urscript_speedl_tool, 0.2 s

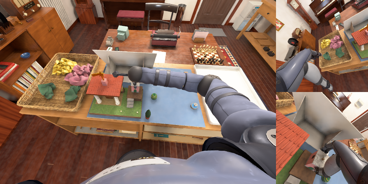R -13 560 446, 2 100 0, 8 0 100, 45, tips 16 14 124, 24 74 125, 6 74 125, -10 43 56, -22 42 51. L -523 250 178, 0 100 0, 20 0 -98, 96, tips 15 12 123, 21 -106 124, 4 -106 125, -13 -107 122, -28 -104 102. Base. Head -11 56. Camera 714, 0 83 56, 100 0 0

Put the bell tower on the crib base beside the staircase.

speedl(in_tool([0.000, -0.003, 0.011, 0.00, -0.05, 0.02]), a=5) # right
rq_move(174) # right
set_thumb([0.000, 0.000, 0.000]) # right
set_index([0.000, 0.000, 0.000]) # right
set_middle([0.000, 0.000, 0.000]) # right
set_ring([0.000, 0.000, 0.000]) # right
set_little([0.000, 0.000, 0.000]) # right
speedl(in_tool([0.000, 0.000, 0.000, 0.00, 0.00, 0.00]), a=5) # left
rq_move(0) # left
set_thumb([0.000, 0.000, 0.000]) # left
set_index([0.000, 0.000, 0.000]) # left
set_middle([0.000, 0.000, 0.000]) # left
set_ring([0.000, 0.000, 0.000]) # left
set_little([0.000, 0.000, 0.000]) # left
set_base([0.000, 0.000, 0.00])
set_head([0.00, 0.00])
